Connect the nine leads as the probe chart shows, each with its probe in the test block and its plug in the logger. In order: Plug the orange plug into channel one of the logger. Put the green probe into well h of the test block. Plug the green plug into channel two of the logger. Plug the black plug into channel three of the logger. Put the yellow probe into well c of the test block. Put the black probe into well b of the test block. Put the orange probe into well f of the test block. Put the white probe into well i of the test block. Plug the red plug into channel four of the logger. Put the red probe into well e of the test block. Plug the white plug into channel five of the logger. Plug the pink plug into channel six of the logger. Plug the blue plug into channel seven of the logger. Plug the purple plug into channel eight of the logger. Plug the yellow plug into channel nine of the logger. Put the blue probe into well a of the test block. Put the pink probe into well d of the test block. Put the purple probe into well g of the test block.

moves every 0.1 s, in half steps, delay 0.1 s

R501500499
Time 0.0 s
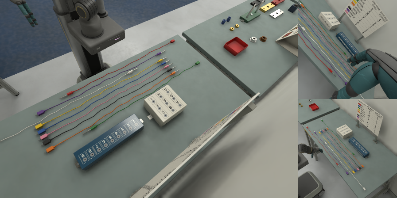C561 R391602399500600500569500427080t513490603i518589604m503589605e391582486

B505500499
B516500495
B532501490
B546501486
B555501484
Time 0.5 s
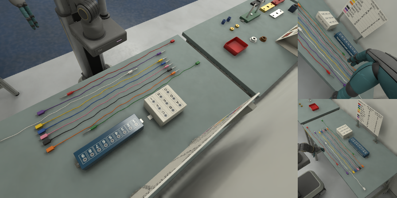C561 R397602391500600500567500426080t513490603i518589604m503589605e399582478

B560501483
B559501483
B552501484
B541501487
B526500492
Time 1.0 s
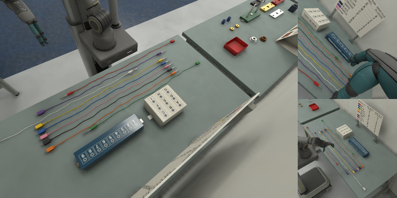C561 R410602372500600500563500422080t513490603i518589604m503589605e417582459

hold
hold
hold
hold
hold
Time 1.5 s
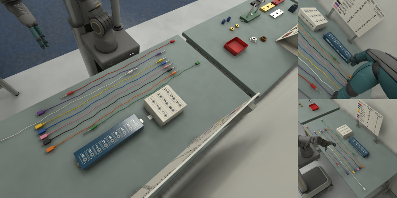C561 R411602371500600500562500422080t513490603i518589604m503589605e419582457

hold
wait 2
Ri499500500m500492500
Ri497500500m500471494
Ri496500500m501454476
Ri496500500m502459464
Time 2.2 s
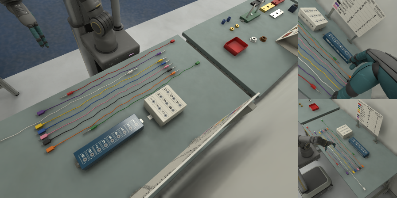C561 R411602371500600500562500422071t513490603i515589604m502559598e419582458

Rm503478468
hold
hold
Rm500500495
R504502496t500501500i500499500
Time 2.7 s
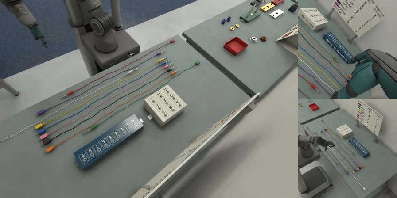C561 R411602371500600500562500422061t513490603i513589604m505537565e419582458

R513510488499500501500
R526522478497500503500t500503501i500497501
R539536466497500506500t500503501
R551548458496500507500t500504501i500495501
R560558453494500508500t500508502i500491502
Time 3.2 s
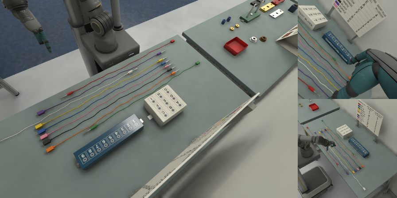C561 R416607366498600499562500422055t513493604i513585605m505537562e420581457

R563560450494502508500t500504500i500496500
R560560447494502508500t500504500i500497500
R559560443494502508500i500498499
R557560441491500508500t500503500i500497500
R557560441491500508500t500503500i500495500
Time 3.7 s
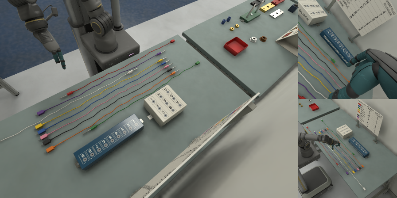C561 R428619355492600495562501421045t513500605i513577605m505537562e424579454

R556562443491500508500t500503500
R557562444493500507500t500506500i500495500
R559562445494500508500t500503500i500496500
R559560445493502510500t500505500i500495500
R559558445493502510500t500507500i500495500
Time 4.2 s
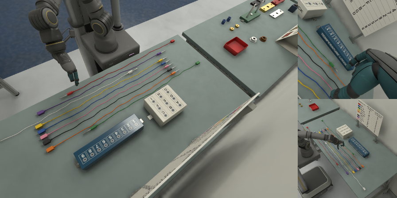C561 R439632344486599490562501421036t513505605i513570605m505537562e429576445

R557558447491502508500t500505500i500495500
R557558447491500508500t500507500i500495500
R554554450493500507500t500504499i500492499
R548546455493500507500t500498500i500499500
R537536466t500502500i500499500
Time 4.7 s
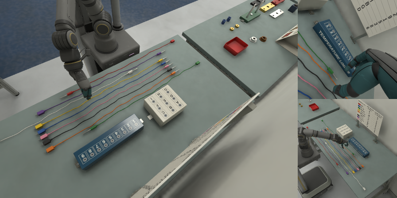C561 R450643334481597486561500421024t513513605i513562605m505537562e433577435

R522522480t500506499i500495499
R510510490499500501500t500501500i499500500
R504502496t500502500i500499500
Ri500502500
R501500499i500501500
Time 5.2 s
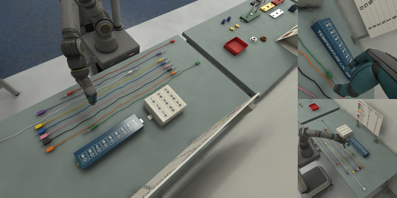C561 R453646331480597484561500421021t513516605i513561605m505537562e433577432

hold
R500506494498500504500t500503499i500498500
R502516487494500508500t500501500i500501500
R506530478488502517500t500502500i500499500
R510542466482502522500t500507499i501494499m500500499
R511552459479502528500t500502500i500498500m500499500
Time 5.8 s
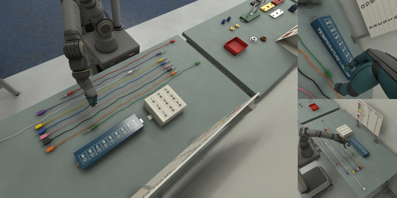C561 R453649329474595481560500420018t513518604i513561605m505537562e436578429

R511556457478502529500t500505499i500496499
R510554461479500528500t499498501i499502501m500500501
R510548466482500525500t500501500i500499500
R508544471485500522500t500508498i501492498m500500498
R508546468484500521500t500501500i500499500m499500500
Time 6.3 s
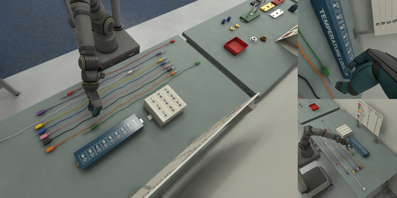C561 R454659321457585469560501420013t513521604i513558605m506537562e442580421

R510552464481500523500t500505499i500496499m500500499e486532444
R510550464479500525500t499497501i499502501m500500501
R510540466481500521500t500501500i500499500
R508526476484500515500t501508498i501493498m500500498
Rt500501500i500500501m500500501
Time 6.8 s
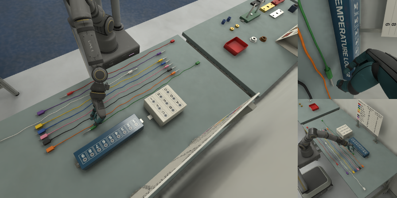C561 R455669314445573460559501419008t513525604i513555604m505536562e440586410

Rt500504499i500496499m500500499
Rt499494502i499504502m500500502
hold
hold
R499502496504498502500i500501500e490506495
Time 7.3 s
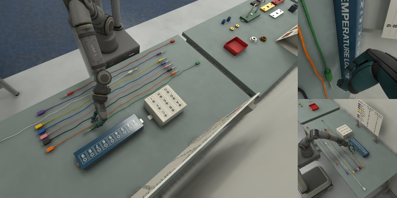C561 R456670313443571458559500419008t512524604i513555606m505536562e440587409

R497508491508498506500i500501500
R495516486514496509500e487520480
R495526486518496513500
R496532490e483528472
R499534496510498507500
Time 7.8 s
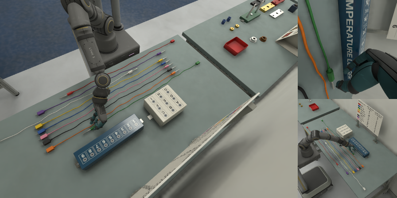C561 R455673311440571462560509421010t512523605i513556606m505536563e438590406

R499530499e479524481
R497522500
R497514500
hold
R500502500
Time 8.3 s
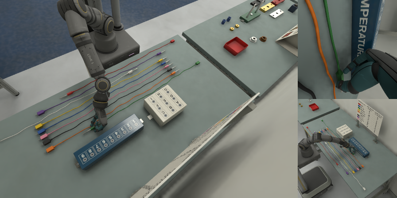C561 R454678311439570464561513421010t512523605i513556606m505536563e435594403

hold
hold
R501504499e490506495
R501506499t500504500i500496500
Rt501506500i501494500
Rt501506500i501493500
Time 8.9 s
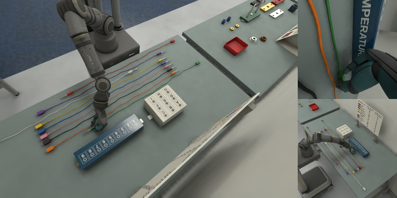C561 R454678311439570464561512421008t512525605i512555606m505536563e434594402

Rt500506500i501492500
Ri501491499
R497506500t501507498i502490497m500500499
Rt502519492i504479491m500500498
Rt504529485i506470483m500500497
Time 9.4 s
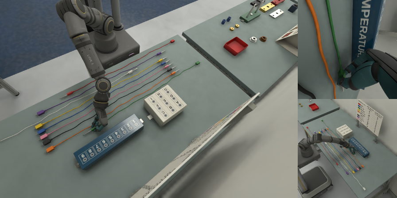C561 R455678311439570463561512421002t512529605i513551607m505536562e434594402

Rt505531483i507468481m500500497
Rt505531484i507467482m500500497
Ri507468482m500500497
hold
Rm500500497
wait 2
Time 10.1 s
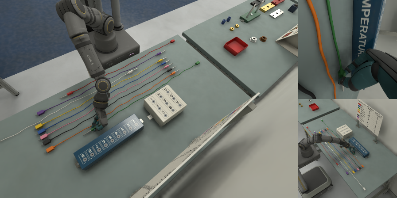C561 R454678311439570464561512421000t512531604i513550606m506537556e434595402

R500500500m500500498e490504501
R500492500
R501484501e487500507
R503476503t506529484m500501498
R506466503500500500500t507522488i505479487m500501499e484494512
R507454504i502489493m500501499e482492516
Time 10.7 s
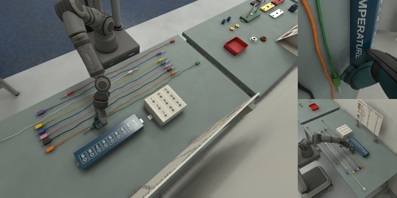C561 R455675311439570464561513421000t509545598i517530597m506537553e432594404

R506464503t504490506i497513508m500499509
hold
Rt504492505
R500498500t505493504
Ri499507503
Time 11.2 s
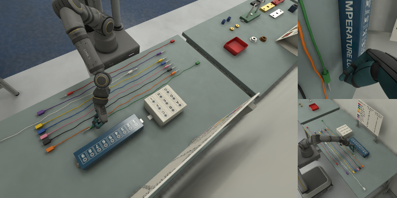C561 R455670312439570464561512421000t507542602i515536603m506537562e430593405

Rt507505498i501493497m500500499
R493500496t507503498i501496498
R478498488499500499500t506493501i499507501m499500500
R457496477497498497500t505482503i498518503m500500501e473510500
R436492467493498496500t504479504i498522504e456520503
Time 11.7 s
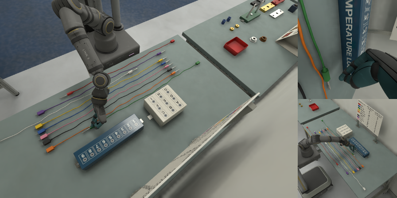C561 R453670310439570463561512421000t508540601i516536601m505537561e429594406

R422492458493498496500i497522505m500500501
R417492449492498494500i498512502
R414494446492498494500t501496500
R410496447492498494500
R410498447492496494500e456542494
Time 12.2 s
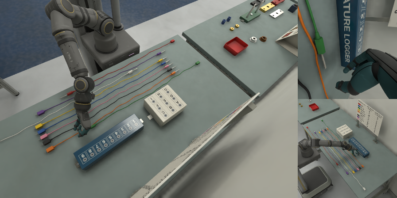C561 R436668301442571459562505422013t512521604i513558606m505537562e420599405

R410498444492496494500
R411504443493498496500
R413510445
R422518452
R438520460
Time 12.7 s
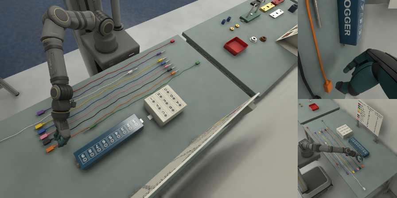C561 R418670289445571456563500423014t512521604i513558606m505537562e414609402

R457518472
hold
hold
R500500497
hold
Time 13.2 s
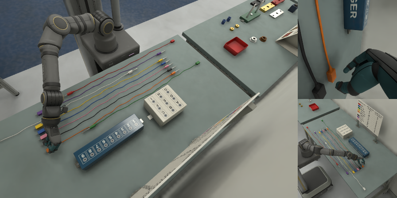C561 R413672286445571455563500423014t512521604i513558606m505537562e413614400

hold
R501504499
R503510497500498500500
R502518496
R502524496
R500528497500498500500
R499530499
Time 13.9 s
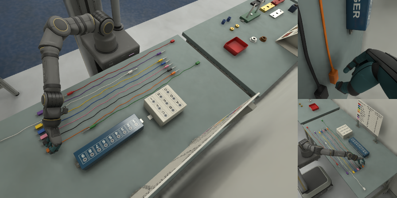C561 R413675285446571455564500423013t512521604i513558606m505537562e413616399

R499526499
R500520500
R501512499
hold
Ri500501500
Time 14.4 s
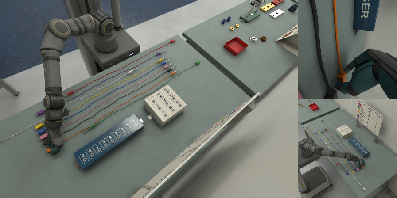C561 R413679285446570454564500424013t512521604i512557605m505537562e413618399

R500510500
hold
Rt502500501
hold
Rt502505500i501495500
Rt502506500
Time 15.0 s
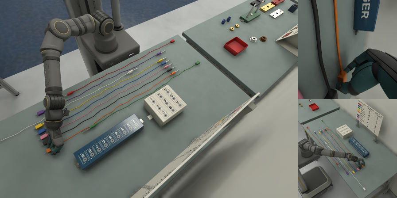C561 R413679285446570454564500424013t511521605i512557605m505537562e413618399

Ri501494500
Rt501506500i501493500
Rt501506500i501492500
Rt501506500i501491499
Rt501504499i501491498
